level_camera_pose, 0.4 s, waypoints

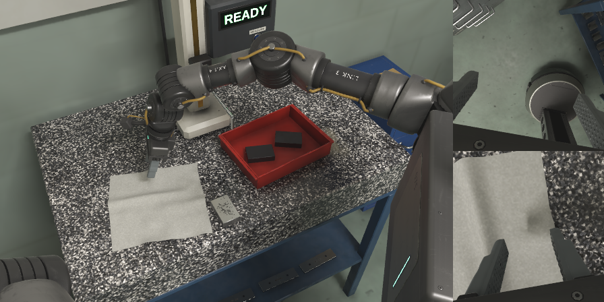R -220 881 798, -30 95 -6, -20 0 98, 49. L -249 673 171, 0 100 0, 32 0 95, 110. Camera 940, -1 72 69, 100 1 0
R445720449470595494480500598049 L438668293500600500532500595110

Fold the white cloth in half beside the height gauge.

R445730455470595493479501598049
